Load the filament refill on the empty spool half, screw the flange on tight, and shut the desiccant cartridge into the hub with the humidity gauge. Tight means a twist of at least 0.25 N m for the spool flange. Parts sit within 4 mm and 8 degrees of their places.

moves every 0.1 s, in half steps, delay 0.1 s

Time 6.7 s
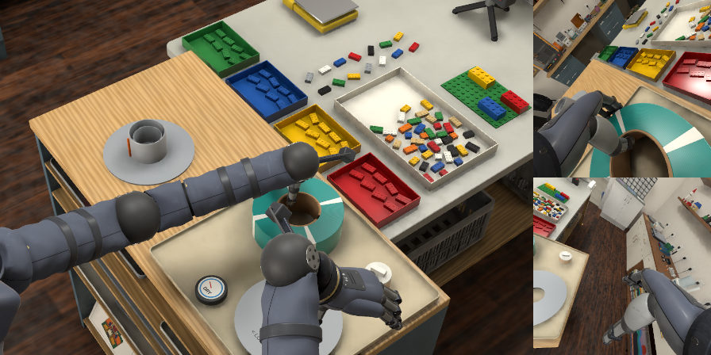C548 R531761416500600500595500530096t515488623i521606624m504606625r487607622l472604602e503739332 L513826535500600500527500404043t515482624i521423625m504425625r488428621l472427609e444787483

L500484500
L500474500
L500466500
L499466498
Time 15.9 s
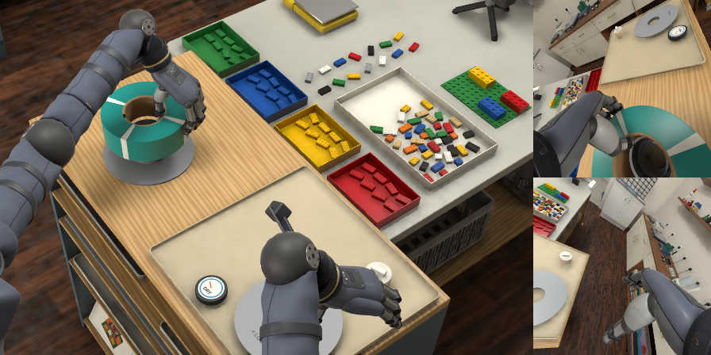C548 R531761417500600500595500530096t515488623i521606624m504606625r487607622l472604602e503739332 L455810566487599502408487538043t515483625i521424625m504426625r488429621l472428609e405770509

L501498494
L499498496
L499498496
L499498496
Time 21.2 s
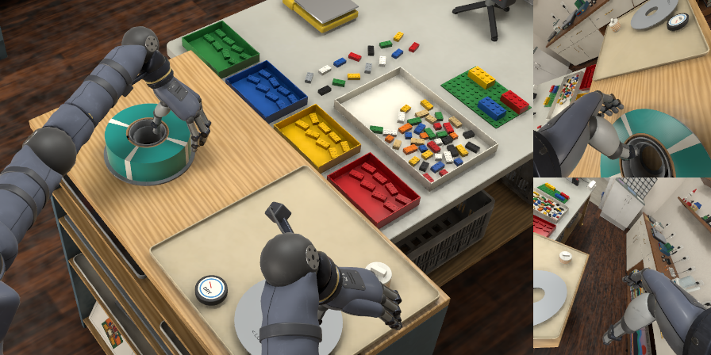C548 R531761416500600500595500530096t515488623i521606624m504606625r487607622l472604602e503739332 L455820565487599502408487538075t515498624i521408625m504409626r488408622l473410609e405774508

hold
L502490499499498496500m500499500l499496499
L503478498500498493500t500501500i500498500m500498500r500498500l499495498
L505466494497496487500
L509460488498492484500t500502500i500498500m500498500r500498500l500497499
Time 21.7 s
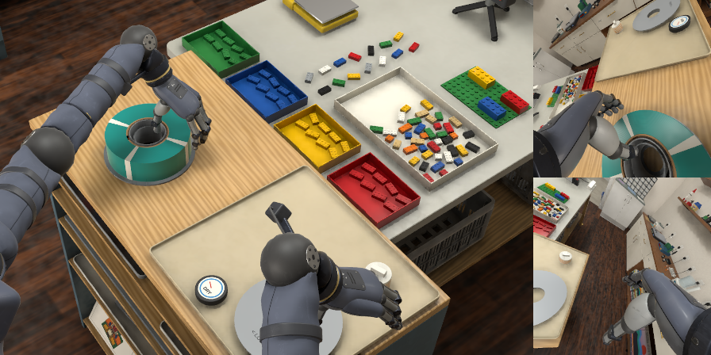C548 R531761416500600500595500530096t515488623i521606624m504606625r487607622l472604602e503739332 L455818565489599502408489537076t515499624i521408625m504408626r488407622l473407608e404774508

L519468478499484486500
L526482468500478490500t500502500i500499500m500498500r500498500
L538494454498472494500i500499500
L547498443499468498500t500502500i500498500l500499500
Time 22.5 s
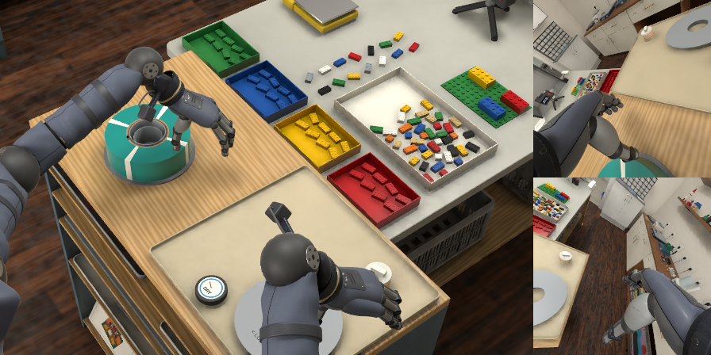C548 R531761416500600500595500530096t515488623i521606624m504606625r487607622l472604602e503739332 L471811548500600500400500504083t515503624i521404625m504404626r488404622l473404607e387786507

L564502419500466500500t500501500
L564500419499466498500t500502500i500499500m500499500r500498500l499497499
L562498420499466498500
L559500422500468500500i500499500m500498499
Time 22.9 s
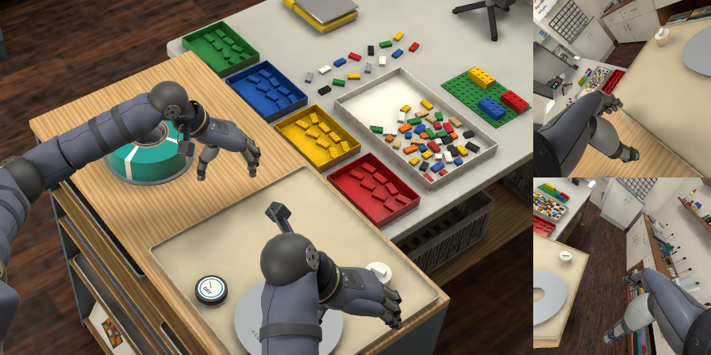C548 R531761416500600500595500530096t515488623i521606624m504606625r487607622l472604602e503739332 L484812531500600500402500479086t515504624i521402625m504403626r488402622l472403606e390790505

L556500425500468500500
L554500426500466500500t500501500i500499500r500499500
L551504425500466500500
L550510424500466500500i500499500m501499500r500499500l500499500
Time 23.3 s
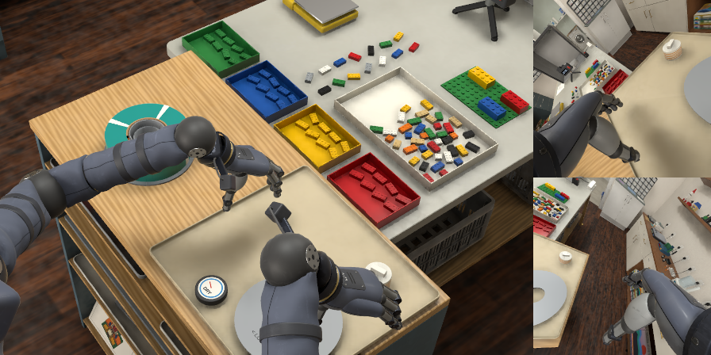C548 R531761416500600500595500530096t515488623i521606624m504606625r487607622l472604602e503739332 L497812515499600500410500456089t515505624i521401625m503401625r488401622l472401605e402796501

L548514425500466500500
L548516425500466500500t500501500r500499500
L548518425500466500500
L546522425500466500500i500499500m500499500r500499500l500498499
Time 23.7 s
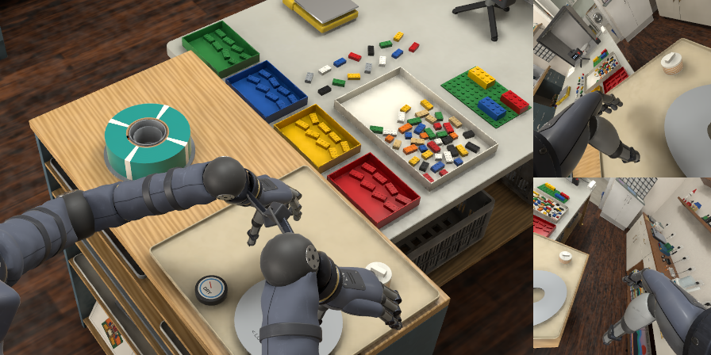C548 R531761416500600500595500530096t515488623i521606624m504606625r487607622l472604602e503739332 L507815499500600500425500434091t515506624i521400625m504400625r488400622l472402605e417801493

L544526426500466500500
L541528428502470499500l500498499
L532524440502474499500
L522516453500480500500
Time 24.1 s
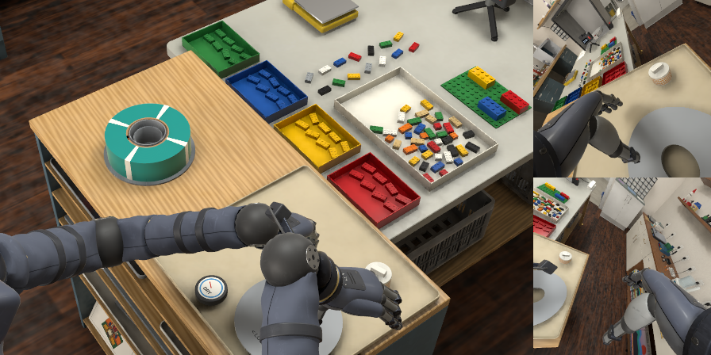C548 R531761416500600500595500530096t515488623i521606624m504606625r487607622l472604602e503739332 L517820483500600500443500418093t515507624i521399625m504399625r488399622l472400605e431805481

L514510469500486500500
L508508481500490500500
L503504490
L500500497
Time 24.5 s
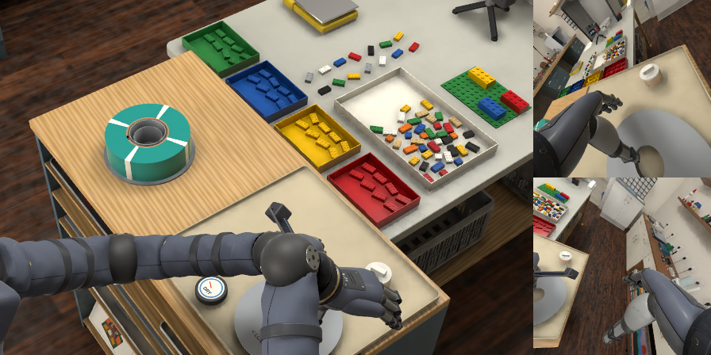C548 R531761416500600500595500530096t515488623i521606624m504606625r487607622l472604602e503739332 L521823476500600500453500411093t515507624i521399625m504399625r488399622l472400604e437806474

hold
hold
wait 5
L498506501
L498512501i500501500
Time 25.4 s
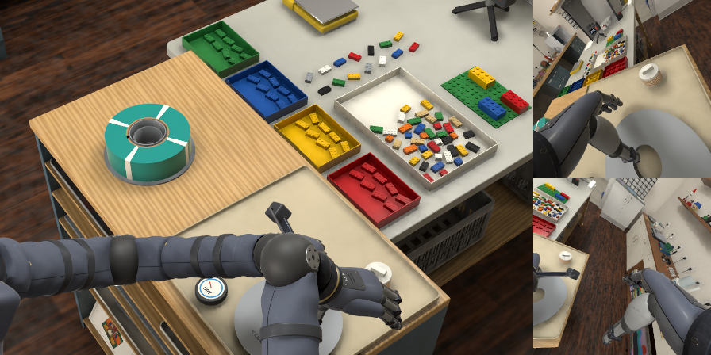C548 R531761416500600500595500530096t515488623i521606624m504606625r487607622l472604602e503739332 L521823475500600500454500411093t515507624i521399625m504399625r488399622l472400604e438806474

L495520504
L494528505t500499500i500501500m500501500r500501499l500501500
L495534504e486510505
L500532503t500498500i500501500r500501500
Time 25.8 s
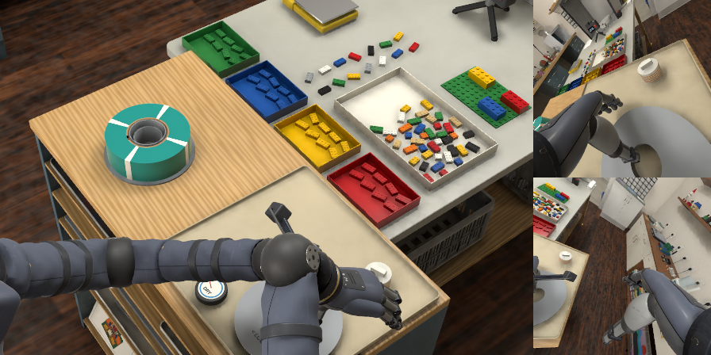C548 R531761416500600500595500530096t515488623i521606624m504606625r487607622l472604602e503739332 L520828476500600500454500411091t515506624i521400625m504400625r488400622l472402605e436808474

L500526503t500499500
L500516500
L500506500
hold
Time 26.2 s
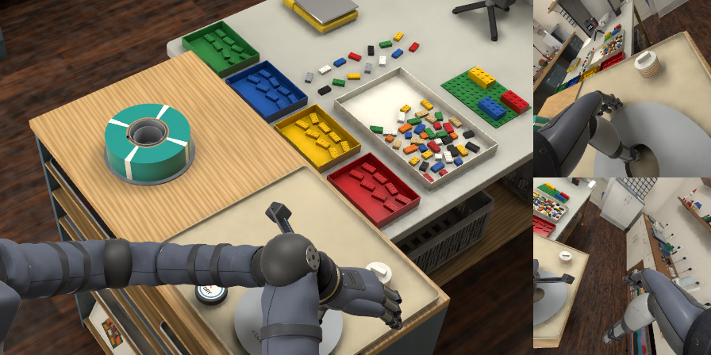C548 R531761416500600500595500530096t515488623i521606624m504606625r487607622l472604602e503740332 L520833476500600500454500411089t515505624i521401625m504400625r488401622l473404606e434810475

hold
Lt500497500i500501500m500502500r500503500l499499500
L497500500t500489502i500505501m500504501r500506500l500502501
Lt500494500i500505500m500506500r500504500l500505502
Li500504500m500505500r500504500l500504502
Lt500505499i500503499m500505500r500504500l500504501
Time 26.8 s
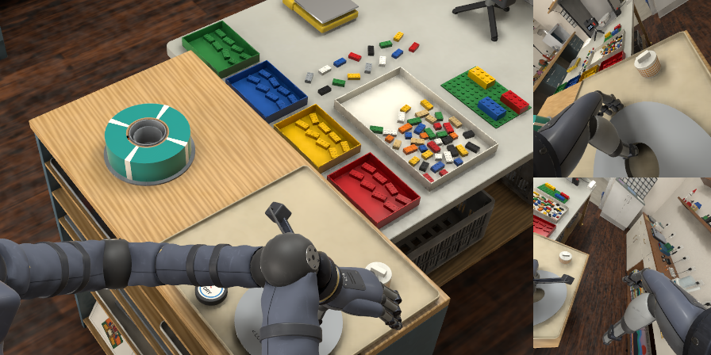C548 R531761416500600500595500530096t515488623i521606624m504606625r487607622l472604602e503740332 L520833476500600500454500411077t515498625i521406626m504405625r488405622l473407608e433810475

Li500504500m500505501r500504500l500504501
Li500505500m500505500r500504500l500505501
Li500505500m499505500r500505500l499502500
Li500505500m499505500r500505500l499499499
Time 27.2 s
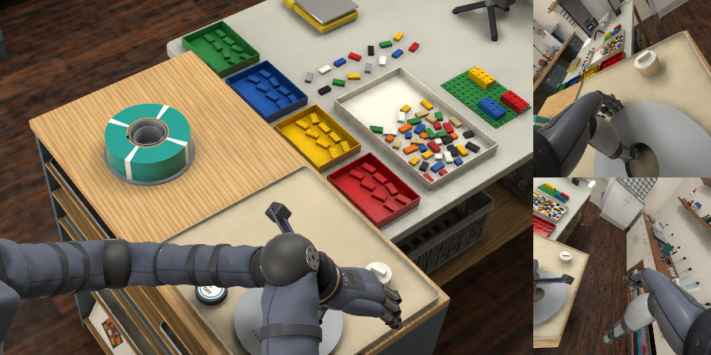C548 R531761416500600500595500530096t515488623i521606624m504606625r487607622l472604602e503740332 L520833476500600500454500411076t515503624i521411625m504411625r488411622l473416611e433810475

Li500501500m500505500r500505500l499497498
Li500499500m500505500r500505500l499496498
Lm500505500r500505500l499496498
Lt500496501i500502500m500501500r500504500l499492498
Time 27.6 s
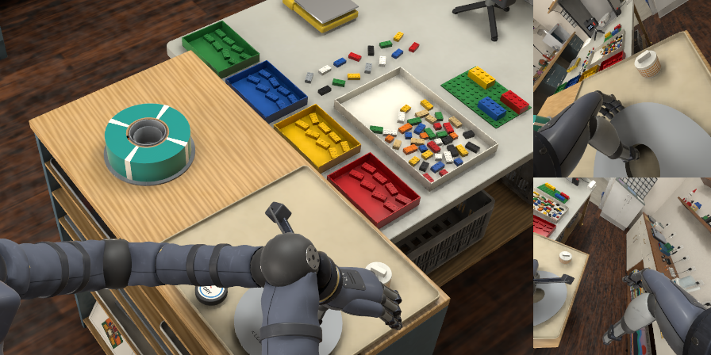C548 R531761416500600500595500530096t515488623i521606624m504606625r487607622l472604602e503740332 L520833477500600500454500411073t515503624i521413625m504417626r488417622l473418611e433810475

Lt501482501i500510500m500503499
Lt501467499i500517499m500507498l500495499
Lt502460496i499519498m500511498r500506499
Li499519498l500501500
Lt501461494i499521497m501513497
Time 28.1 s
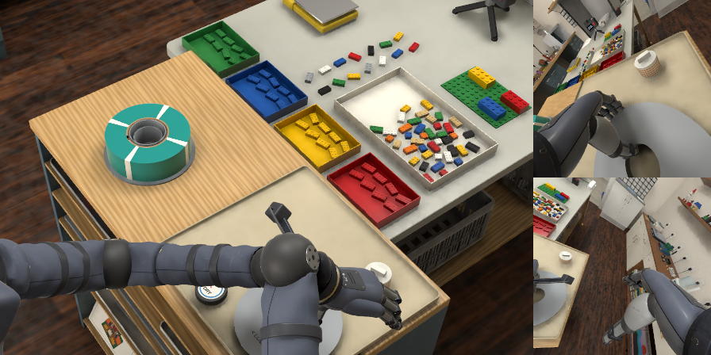C548 R531761416500600500595500530096t515488623i521606624m504606625r487607622l472604602e503740332 L520833476500600500454500411065t516497625i521416625m503418625r488420622l473411609e433810475

Li500521497l500501500
Ll500502500
hold
L500496500
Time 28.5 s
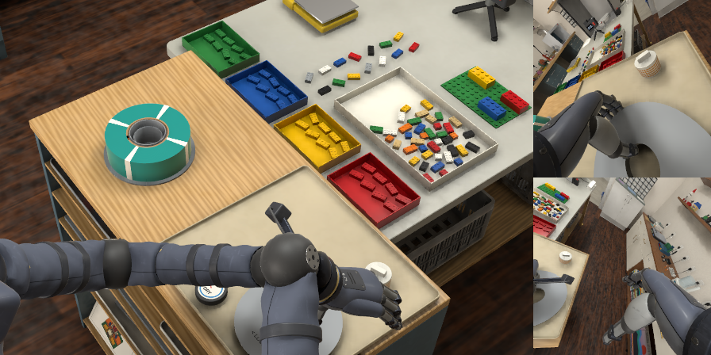C548 R531761416500600500595500530096t515488623i521606624m504606625r487607622l472604602e503740332 L520833476500600500454500411064t516497625i521417625m504418625r487420621l473414609e433810475

L500490500l500501500
L500482500
L499478498
L499476498t500463495i500518498m500511498r501507499l500501500
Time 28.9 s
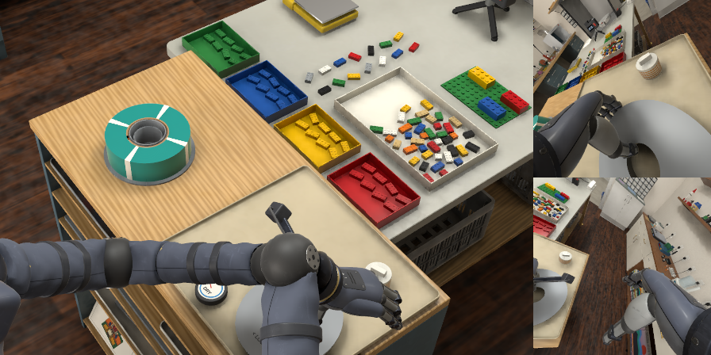C548 R531761416500600500595500530096t515488623i521606624m504606625r487607622l472604602e503740332 L520830476500600500454500411061t516496625i521419625m504420625r487420621l473415609e434809475

L499476498
L500480497
L499486498
Lt499463494i500513498m500507498l500501500
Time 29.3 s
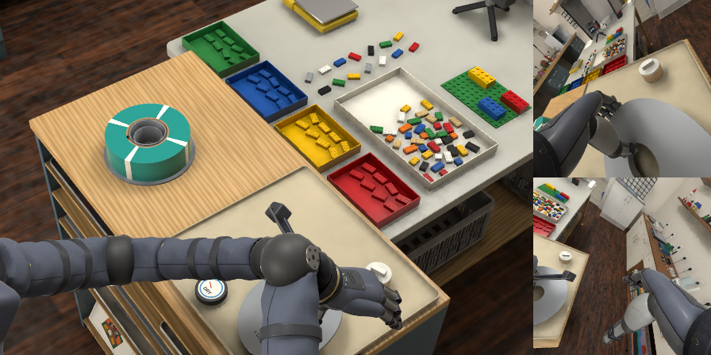C548 R531761416500600500595500530096t515488623i521606624m504606625r487607622l472604602e503740332 L519826476500600500454500411058t516495625i521422625m504423625r488419621l473416609e435808475

hold
L500498500
hold
hold
L500498500498500501500
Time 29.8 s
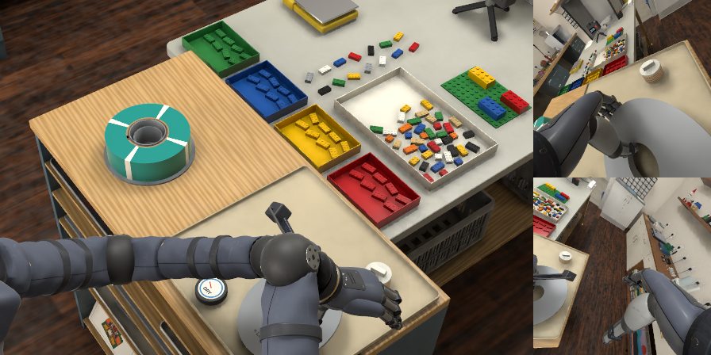C548 R531761416500600500595500530096t515488623i521606624m504606625r487607622l472604602e503740332 L519825476500600500454500411058t516495625i521422625m504422624r488419621l473417609e435808475

Lt498464495m500507499l500501500
hold
hold
L500504500
